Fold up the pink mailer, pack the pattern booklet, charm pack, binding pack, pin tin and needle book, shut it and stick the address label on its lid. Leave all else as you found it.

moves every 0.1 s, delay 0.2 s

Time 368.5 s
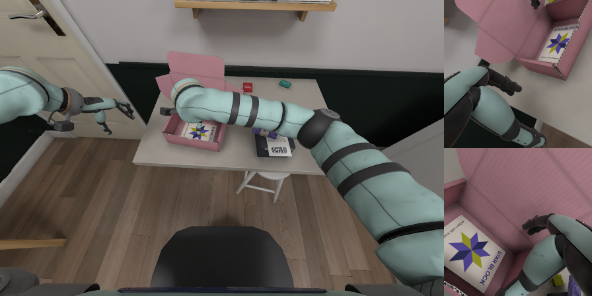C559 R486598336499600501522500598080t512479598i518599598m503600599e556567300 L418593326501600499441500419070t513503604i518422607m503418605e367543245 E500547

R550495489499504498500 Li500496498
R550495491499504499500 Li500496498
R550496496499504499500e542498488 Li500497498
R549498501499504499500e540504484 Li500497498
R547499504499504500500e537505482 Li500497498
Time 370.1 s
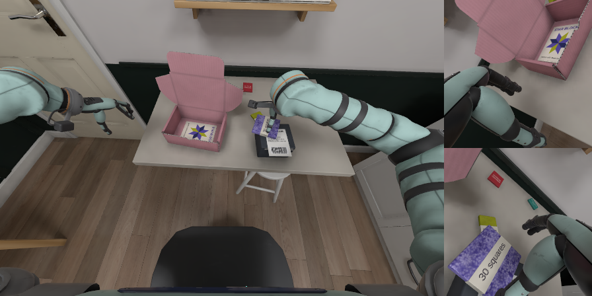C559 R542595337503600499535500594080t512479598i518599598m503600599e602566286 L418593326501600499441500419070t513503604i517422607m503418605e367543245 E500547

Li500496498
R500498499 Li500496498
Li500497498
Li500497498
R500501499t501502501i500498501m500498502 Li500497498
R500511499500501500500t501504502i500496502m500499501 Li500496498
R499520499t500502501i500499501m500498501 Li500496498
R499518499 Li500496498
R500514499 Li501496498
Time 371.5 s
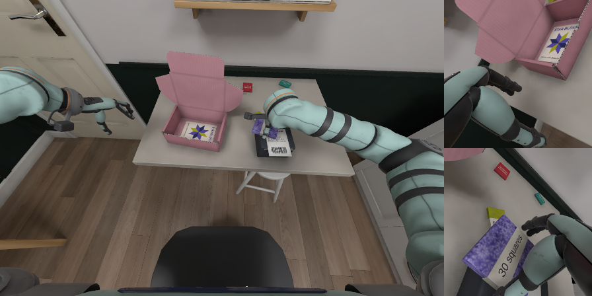C559 R542606337503600498536500593080t512481599i518598599m503598600e601573284 L418593326501600499441500419070t513503604i518422607m503418605e367543245 E500547

Li500496498
Rt500501500i500494503m500497502 Li500496498
Rt500503501i500492504m500495503 Li500496498
Ri500493504 Li501497498
Rt500503502i500494503m500495503 Li501497498
Ri500499500m500495502 Li500497498
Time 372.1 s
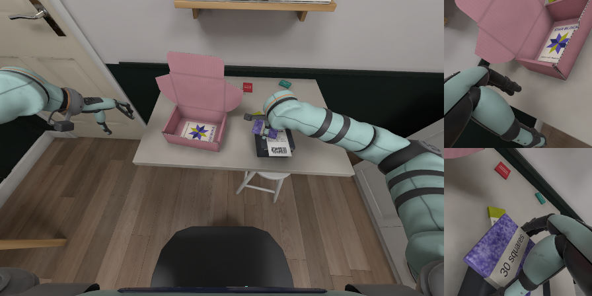C559 R542607337503600498536500593080t512483600i518593602m503595602e601573284 L418593326501600499441500419070t513503604i517422607m503418605e367543245 E500547

Rt501503502m500495502 Li500496498
Rt501505502i500501499m500495501 Li500496498
Rt500505502m500496500 Li500496498
Rt500501500m500495500 Li500496498
Rt500501500i500497501m500499500 Li500496498
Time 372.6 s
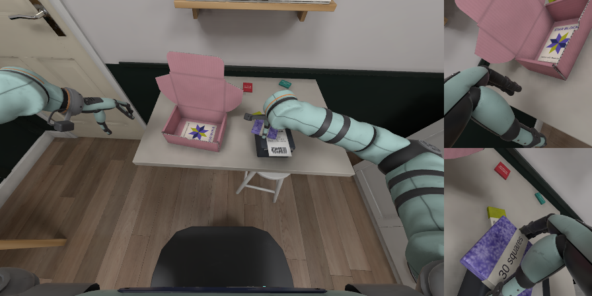C559 R542607337503600499536500593080t513487602i518590604m503587605e601573284 L418593326501600499441500419070t513503604i517422607m503418605e367543245 E500547

Rt500506502i500495502m500499501 Li500497498
Rt500508503i500495502m500499501 Li500497498
Rm500498500 Li501497498
Rm500498500 Li501496498
Li500496498
Li500496498
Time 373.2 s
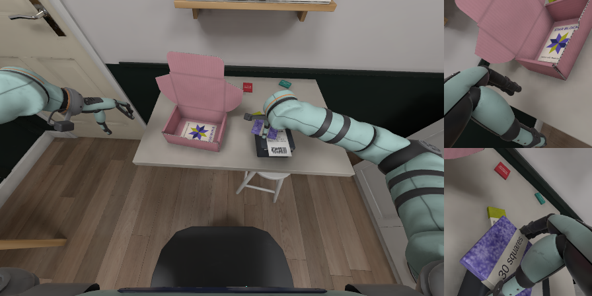C559 R542607337503600499536500593080t513487602i517589604m503587606e601573284 L418593326501600499441500419070t513503604i517422607m503418605e367543246 E500547

Li500496498
Li500496498
Li500497498
Li500497498
R501496499 Li500497498
R501493500 Li500496498
R501490500 Li501496498
R501487499 Li501496498
R501484498 Li500496498
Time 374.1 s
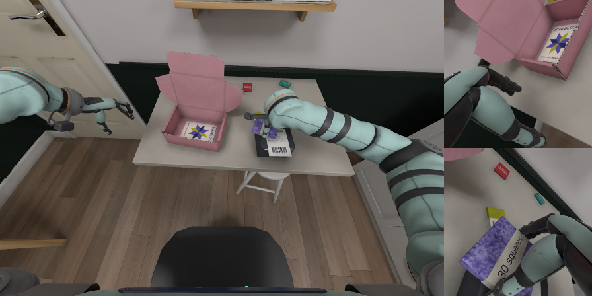C559 R542606337503600498536500593080t513487602i518589604m503587605e601572284 L418593326501600499441500419070t513503604i517422607m503418605e367543245 E500547

R501483498 Li500497498
R500480499 Li500497498
R500479499 Li500497498
R501486499 Li500496498
Li500496498
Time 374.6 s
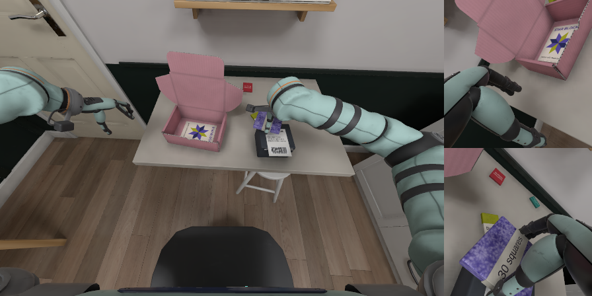C559 R542598337503600499536500593080t513487602i518589604m503587605e601567286 L418593326501600499441500419070t513503604i517422607m503418605e367543245 E500547

Li500496498
Rt501508502 Li501496498
R497499497 Li501496498
R483501488500499500500 Li500496498
R467504480500498500500 Li500497498
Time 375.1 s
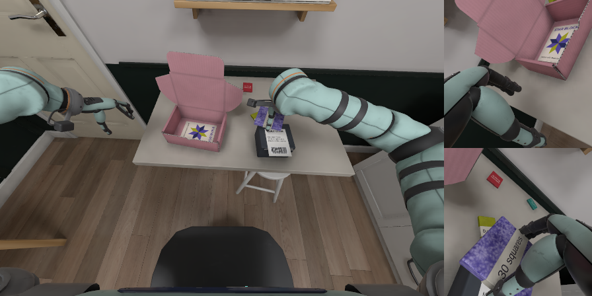C559 R542595337503600498536500593080t513487602i518589604m503587605e601565286 L418593326501600499441500419070t513503604i517422607m503418605e367543245 E500547

R458504483500497500500e470505517 Li500497498
R454504490500496500500 Li500497498
R453505495500496501500 Li500496498
R453504498500496501500 Li500496498
R453503501500496500500e455507511 Li500496498
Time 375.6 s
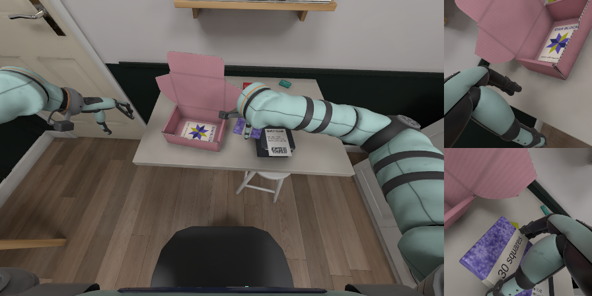C559 R521597330503600499531500595080t513488603i518589604m503587605e589565294 L418593326501600499441500419070t513503604i517422607m503418605e367543245 E500547

R453502505500496500500e455509507 Li501496498
R454502507500496501500 Li501497498
R455502509501496501500 Li500497498
R457503513501497501500 Li500497498
R458502517 Li500496498
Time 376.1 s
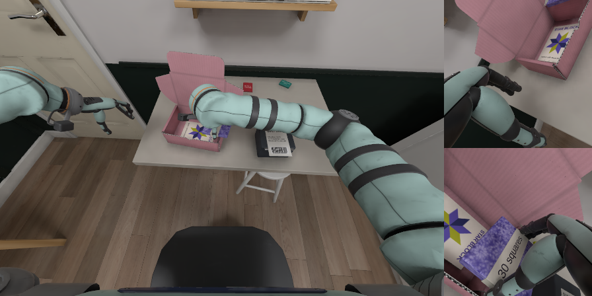C559 R495600333504600498524501597080t513489603i518589604m503587605e564567300 L418593326501600499441500419070t513503604i518422607m503418605e367543245 E500547

R458502520 Li500496498
R460504522501499502500t499505501m500497500 Li500496498
R468511518 Li500496498
R479519512 Li500496498
R491529506501499501500 Li500497498
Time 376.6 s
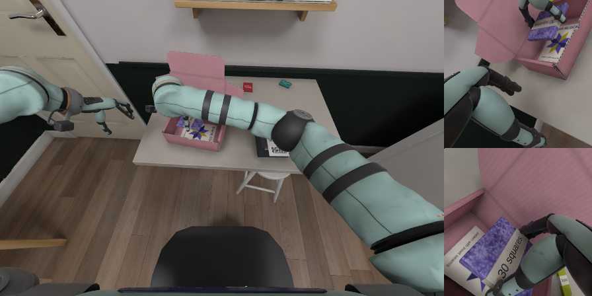C559 R471603344504600497522502597080t513489603i518589604m503588605e539566298 L418593326501600499441500419070t513503604i517422607m503418605e367543245 E500547

R499535502 Li501497498
R502531501 Li501497498
R503523501t499504501m501496501 Li500496498
R502515500e497503498 Li500496498
R500510499e497498499 Li500496498
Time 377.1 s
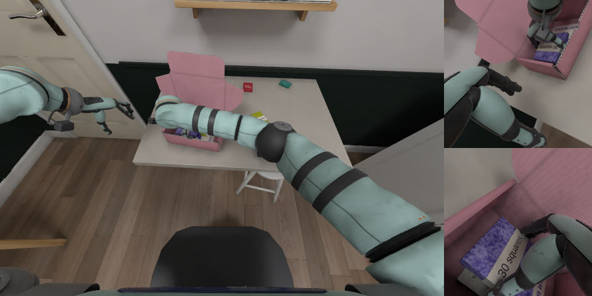C559 R467620347503600498521501598080t513489603i518589604m503588605e530570293 L418593326501600499441500419070t513503604i518422607m503418605e367543245 E500547

R500504499 Li500496498
Li500496498
Li500497498
Li500497498
Li500497498
R501502499 Li501496498
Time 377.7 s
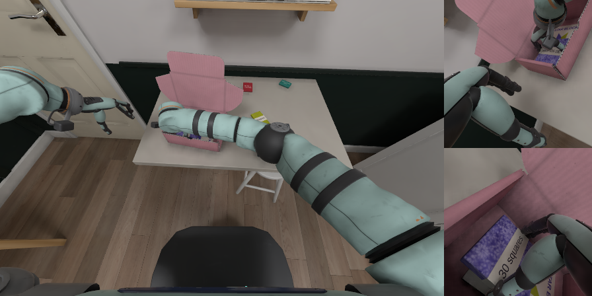C559 R467624347503600499521500598080t513488603i517590604m504587605e530570293 L418593326501600499441500419070t513503604i517422607m503418605e367543246 E500547

Re498497500 Li501496498
Li500496498
R501502499 Li500496498
Li500496498
Li500497498
Rt500504501i500496501m500498500 Li500497498
Rt500501500i500499500m500499500 Li500497498
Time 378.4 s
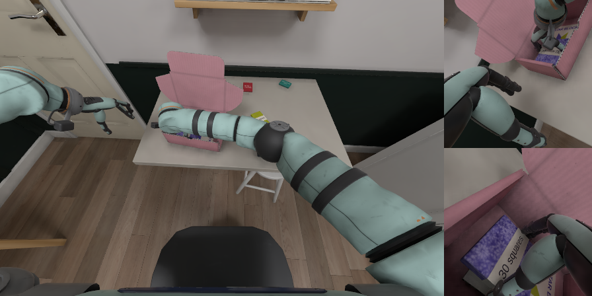C559 R467624347503600500521499598080t513488603i517590604m504587605e529569294 L418593327501600499441500419070t513503604i517422607m503418605e367543246 E500547

Rt500499500i500501500m500501500 Li500496498
Rt500499500 Li501496498
Rt500499500i500502499m500503500 Li501496498
Rt500499500i500503498m500504500 Li500496498
Rt500496498i500509495m500507498 Li500497498
Rt500494496i501511493m500510496 Li500497498
Rt501496497i501511492m500508496 Li500497498
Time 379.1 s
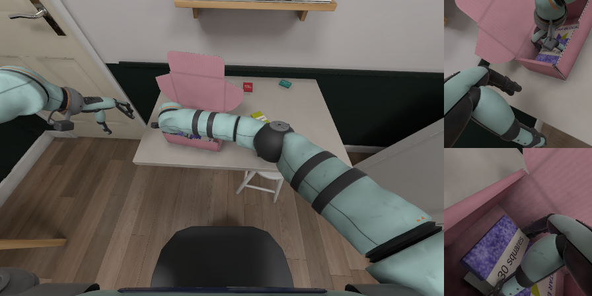C559 R467624347503600499521500598080t512484601i517591603m503590605e529569293 L418593326501600499441500419070t513503604i517422607m503418605e367543246 E500547

Rt500501499i501505495m500502498 Li500496498
Rt500503501i500498500m500499500 Li500496498
Rt501502501i500495503 Li500496498
Rt500501501 Li501496498
Ri500497502 Li501496498
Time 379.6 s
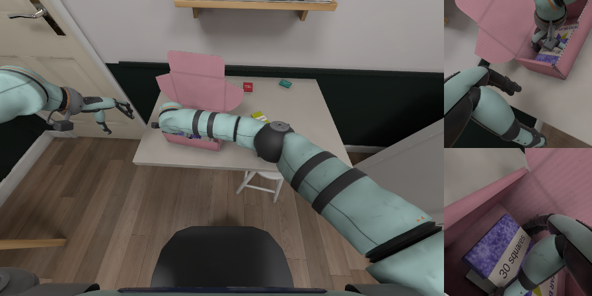C559 R467624347503600498521501598080t513482599i518599598m503597601e530570293 L418593326501600499441500419070t513503604i517422607m503418605e367543245 E500547

Li500496498
Li500497498
Li500497498
Li500497498
Li500496498
Li500496498
Li500496498
R502498498 Li500496498
Li501497498
Li501497498
Li500497498
